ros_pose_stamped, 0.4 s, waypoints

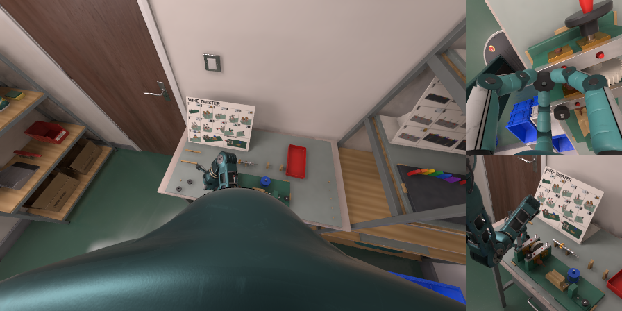R 356 113 126, 0 0 -100, 48 -88 0, 23, tips 0 -20 151, 16 9 152, -18 10 152. Base. Camera 97 5 912, 50 3 -87, 7 -100 0
pose: {position: {x: 0.3565, y: 0.1128, z: 0.1264}, orientation: {x: -0.968, y: -0.249, z: 0.002, w: 0.000}}
gripper: {position: 0.0230}
thumb: {thumb_x: 0.0000, thumb_y: -0.0197, thumb_z: 0.1511}
index: {index_x: 0.0162, index_y: 0.0094, index_z: 0.1516}
middle: {middle_x: -0.0182, middle_y: 0.0105, middle_z: 0.1517}
base: {forward: 0.0000, left: 0.0000, turn_left: 0.000}

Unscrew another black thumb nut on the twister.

pose: {position: {x: 0.3566, y: 0.1118, z: 0.1268}, orientation: {x: -0.969, y: -0.249, z: 0.002, w: 0.000}}
gripper: {position: 0.0300}
thumb: {thumb_x: 0.0000, thumb_y: -0.0227, thumb_z: 0.1505}
index: {index_x: 0.0194, index_y: 0.0113, index_z: 0.1513}
middle: {middle_x: -0.0208, middle_y: 0.0121, middle_z: 0.1510}
